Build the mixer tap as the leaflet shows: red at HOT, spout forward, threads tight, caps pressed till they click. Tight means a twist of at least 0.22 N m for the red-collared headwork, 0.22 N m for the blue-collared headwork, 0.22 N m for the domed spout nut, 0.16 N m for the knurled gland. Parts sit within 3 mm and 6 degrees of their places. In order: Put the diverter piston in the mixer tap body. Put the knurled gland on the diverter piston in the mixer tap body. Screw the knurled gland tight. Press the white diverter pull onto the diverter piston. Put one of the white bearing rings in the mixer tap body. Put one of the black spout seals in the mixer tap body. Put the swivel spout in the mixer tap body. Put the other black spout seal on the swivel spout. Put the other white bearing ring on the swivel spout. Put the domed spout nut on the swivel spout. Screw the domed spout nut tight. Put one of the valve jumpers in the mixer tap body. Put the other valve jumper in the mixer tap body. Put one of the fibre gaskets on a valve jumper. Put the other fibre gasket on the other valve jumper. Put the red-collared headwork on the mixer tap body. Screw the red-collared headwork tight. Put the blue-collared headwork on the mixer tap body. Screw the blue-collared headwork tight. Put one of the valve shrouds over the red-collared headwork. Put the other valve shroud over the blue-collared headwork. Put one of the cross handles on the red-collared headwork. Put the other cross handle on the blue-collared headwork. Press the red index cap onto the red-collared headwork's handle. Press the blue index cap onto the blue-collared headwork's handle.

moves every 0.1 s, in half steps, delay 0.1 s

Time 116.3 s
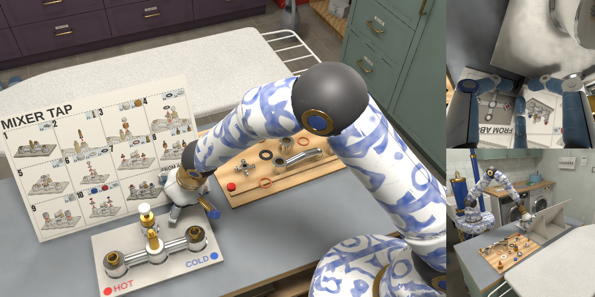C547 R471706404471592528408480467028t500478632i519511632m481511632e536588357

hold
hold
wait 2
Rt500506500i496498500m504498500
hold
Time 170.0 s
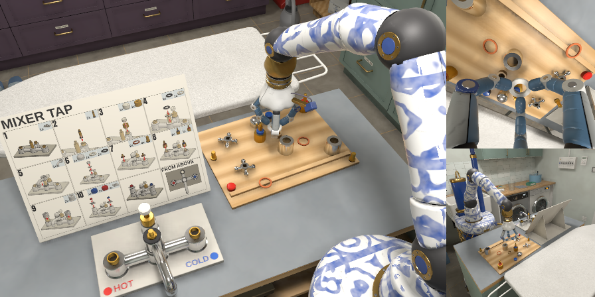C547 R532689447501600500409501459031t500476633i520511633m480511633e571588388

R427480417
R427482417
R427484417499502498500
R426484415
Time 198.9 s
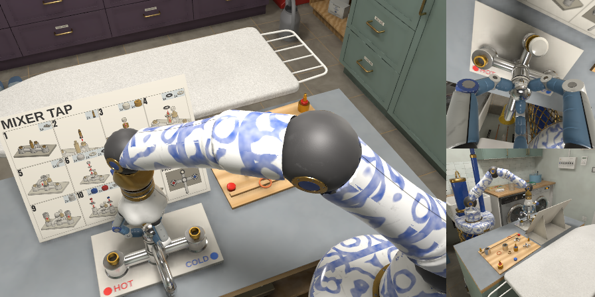C547 R463685369501600500598499518030t500477631i520512632m480511632e529590336

R500500500500488500500i501500500m499500500
R500500500500484500500t500498500i501500500m499501500
R500500500500476500500t500498500i502501500m499502500
R500500500500462500500t500495500i503502499m497502499
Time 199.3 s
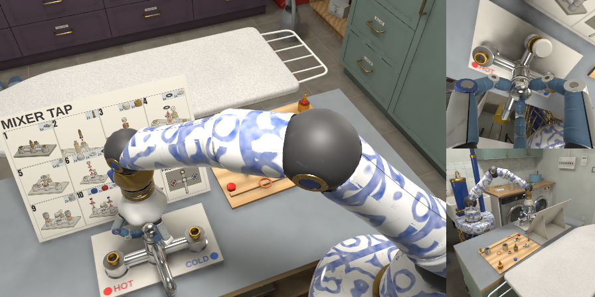C547 R463685369501600500596499527034t500475632i521513633m478512632e529590336

R500500500500434500500t500497500m497502500
R500500500500406500500i503501500
R500500500500392500500
R501500502500390500500t500500501
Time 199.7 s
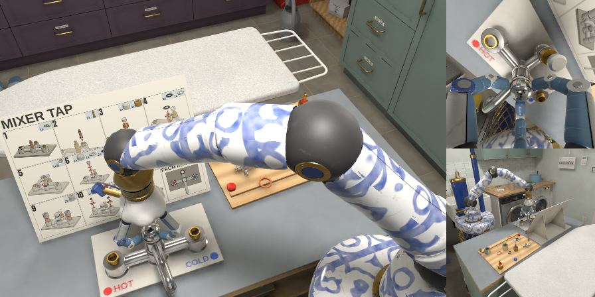C547 R462685369501600501569499573041t500471632i524515632m476514632e530589339

R501498502500390500500
R500498500500390500500
R500498500500388500500
R500500500499390498500
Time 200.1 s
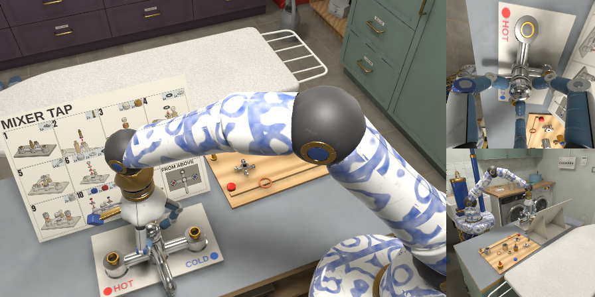C547 R462685369500600501495499600041t500471633i525515633m475514632e532588345

R500500500499390498500
R500500500500390500500
R501500502498388501500e507500520
R501500502500388500500
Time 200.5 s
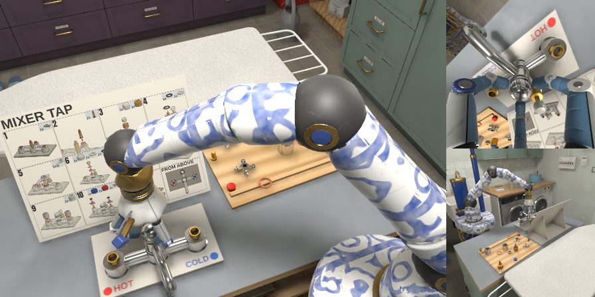C547 R462685369500600501425500566041t500471633i525515633m475514632e533588350

R500500500500390500500
R500498500500390500500
R500500500499388498500
R500500500500388500500
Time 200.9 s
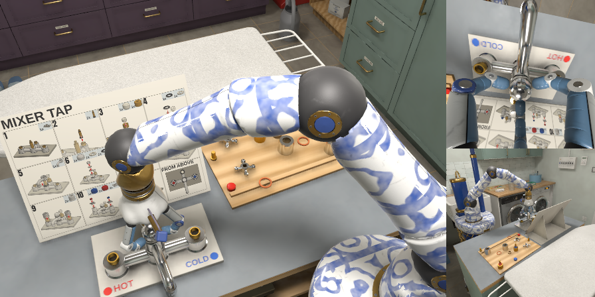C547 R463685369500600501400500491041t500471633i525515633m475514632e535588355

R500500500500390500500
R502498499500390500500
R502500499500390500500
R500500500500390500500
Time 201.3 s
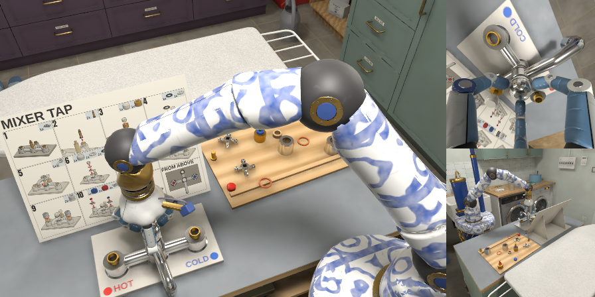C547 R463685369500600500438501422041t500471633i525515633m475514632e536590360

R500500500500390500500
R500500500500390500500
R501500502500388500500
R501498502500396500500
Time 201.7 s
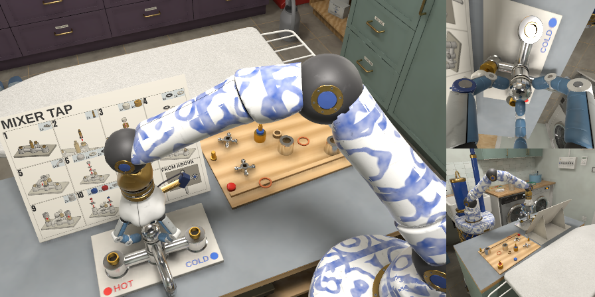C547 R463685369501600501513500401041t500471633i525515633m475514632e537592366

R500498500500434500500
hold
hold
hold
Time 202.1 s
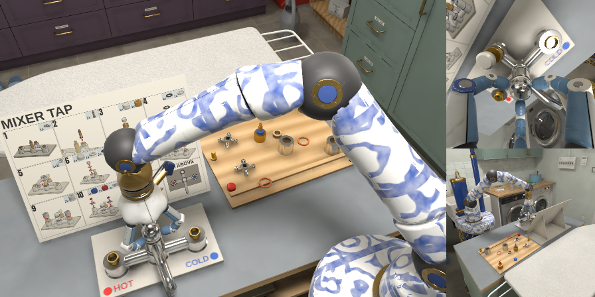C547 R463685369501600501550500414041t500471633i525515633m475514632e538593370

Rt500505500i496497500m504498500
hold
Rt500505500i496497500m504498500
Rt500499500i495498500m504498500
R500500500500508500500t500501499i496498498m504498499
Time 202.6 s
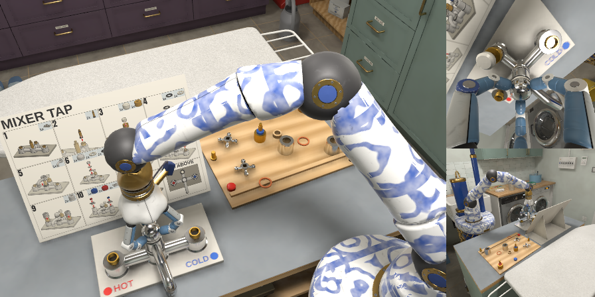C547 R463685369501600501550500413034t500476633i522512633m478512632e538593370

R500500500500522500500t500507496i489494493m510494494
R500502500500542500500t500512493i483490488m516491489
R500500500500562500500t500512493i482490487m517490487
R500500500500580500500i482491488m516490488
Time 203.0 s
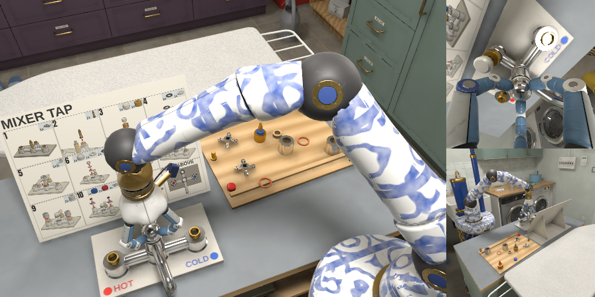C547 R463686369501600501536500407031t500477632i521511632m481512632e537593369

R500498500500594500500
R500498500500602500500m515489489
R502498499500606500500
R502498499500606500500
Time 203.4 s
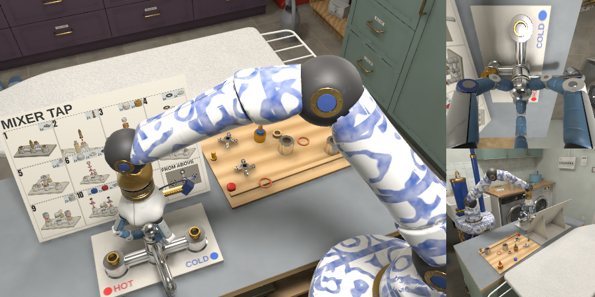C547 R462686369501600501472501404030t500477632i521511632m481512632e536591364

R500500500500606500500
R500500500500606500500
R500500500500608500500
R500500500500606500500
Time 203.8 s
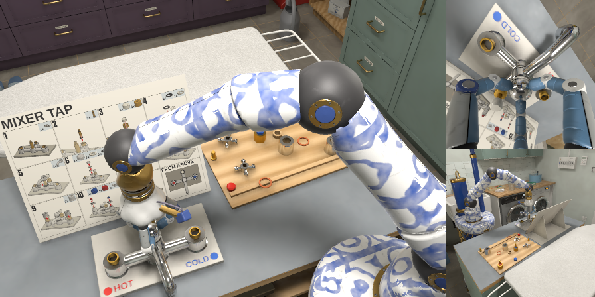C547 R463686369501600501413501451030t500477632i521511632m481512632e535589359

R500500500500606500500
R500500500500606500500
R500500500501606502500
R500500500501608502500
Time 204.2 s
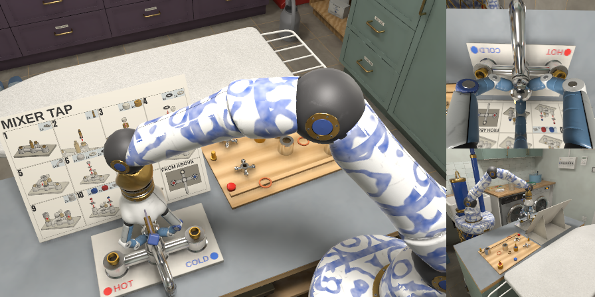C547 R463686369501600500403501526030t500477632i521511632m481511632e534589354

R500500500500606500500
R500500500500606500500
R499500498500606500500
R499500498501606502500
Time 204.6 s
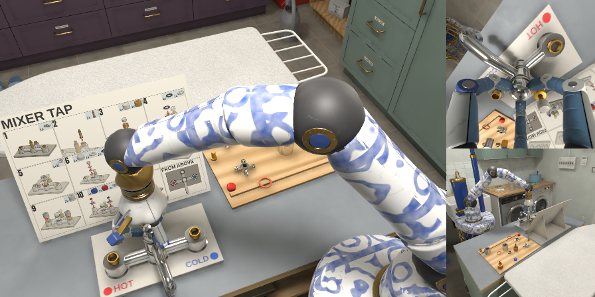C547 R463686369501600500449500586030t500477632i521511632m481511632e533588349

R500500500501608502500
R500500500500608500500
R500500500500606500500i482492488m515488488
R499500498500606500500
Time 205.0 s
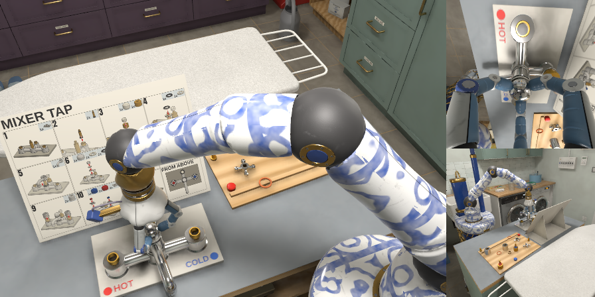C547 R463686369500600500524500597030t500477632i520511632m481511632e531589344

R499500498500606500500
R500500500502606499500
R500500500502608499500
R500500500500584500500
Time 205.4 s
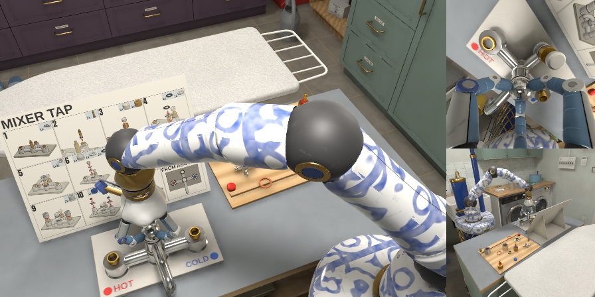C547 R463686369500600500585500553030t500477632i520511632m480511632e530589339

R500500500500542500500
hold
hold
R500500500500496500500t500509496i486494492m512491492
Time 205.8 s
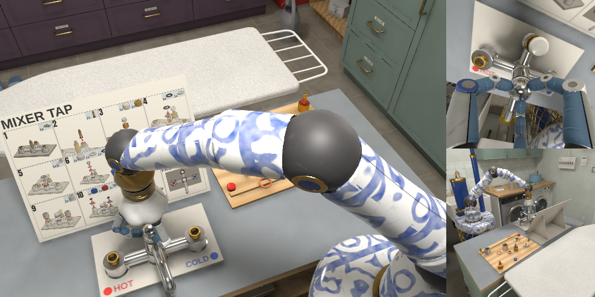C547 R463686369500600500599500517030t500477632i520511632m480511632e529590336

R500500500500492500500t500503499i495498498m504497498
R500500500500488500500t500499500i501500500m500501500
R500500500500484500500t500498500m499501500
R500500500500476500500t500498500i502500500m499501500
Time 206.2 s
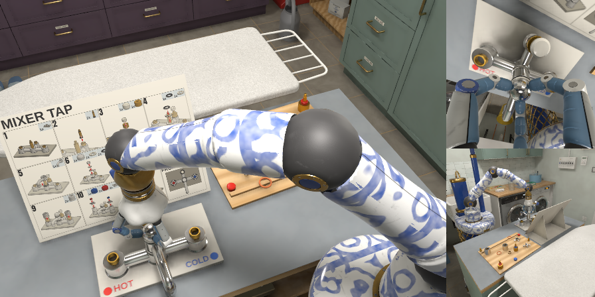C547 R463686369500600500597500522032t500476632i521512632m479511632e529590337

R500500500500462500500t500498500i502500500m499501500
R500500500500432500500t500497500i503501500m498502500
R500500500500406500500
R500500500500392500500i502502500m498501500
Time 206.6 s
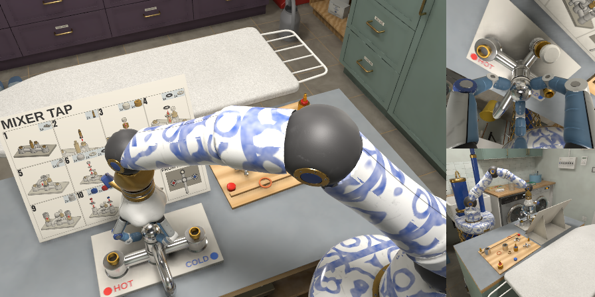C547 R462686369500600500586500550037t500473632i523512632m477513632e530589339

R500498500500390500500
R500498500500388500500m499501500e506498518
R500498500500390500500
R500500500500390500500
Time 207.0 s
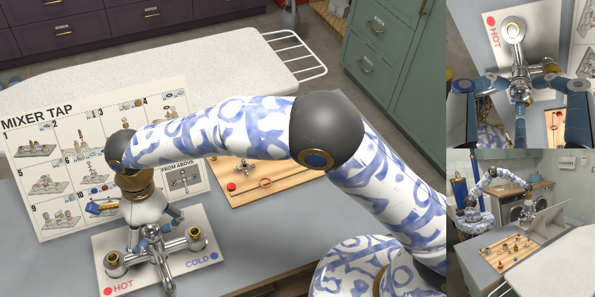C547 R462686369501600500525500597041t500471632i525514632m475514632e531589343

R501500502500390500500
R501500502500388500500
R500500500500390500500
R500500500500390500500
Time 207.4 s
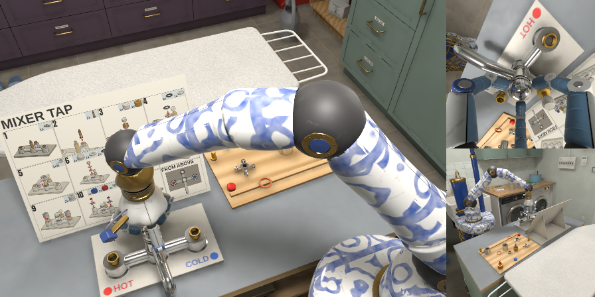C547 R463686369500600501447500585042t500471632i525514633m475515632e533588348

R500500500500390500500
R500500500500390500500
R500500500499390498500
R500498500499388498500
